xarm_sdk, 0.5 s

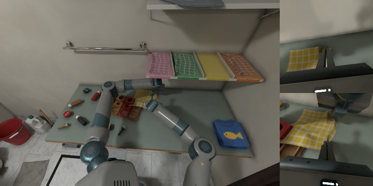R 594 373 18, 46 43 -78, 70 -71 2, 2. L 731 485 18, 37 37 -85, 71 -70 0, 6. Base. Camera 107 -87 834, 44 56 -71, 77 -63 -3
right.set_servo_cartesian([593.9, 373.4, 18.2, 178.4, -39.2, 45.8])
right.set_gripper_position(14)
left.set_servo_cartesian([731.1, 485.0, 17.8, 179.9, -31.6, 45.4])
left.set_gripper_position(38)
base.move(0.0, 0.0, 0.0)

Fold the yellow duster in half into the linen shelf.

right.set_servo_cartesian([592.7, 374.7, 17.9, 178.8, -38.8, 45.8])
right.set_gripper_position(8)
left.set_servo_cartesian([728.0, 489.5, 16.2, 180.6, -31.3, 45.2])
left.set_gripper_position(48)
